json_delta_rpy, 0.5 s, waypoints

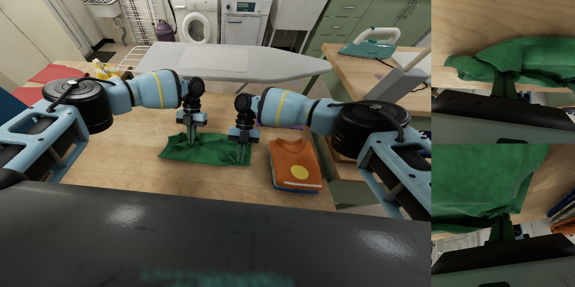R 429 -63 827, -69 1 -73, -2 -100 0, 4. L 486 137 837, -57 1 -82, -16 -98 10, 4. Base. Head 6 57. Camera 168 7 1330, 54 5 -84, 10 -100 0

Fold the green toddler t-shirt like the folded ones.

{"right": {"position": {"x": -20.3, "y": -0.1, "z": 14.6}, "rotation": {"roll": -0.1, "pitch": -5.5, "yaw": 0.1}, "grip": 0.04}, "left": {"position": {"x": -25.5, "y": 1.3, "z": 37.9}, "rotation": {"roll": 1.5, "pitch": -4.8, "yaw": 3.1}}, "base": {"forward": 0.2, "left": 0.0, "turn_left": 0.0}}
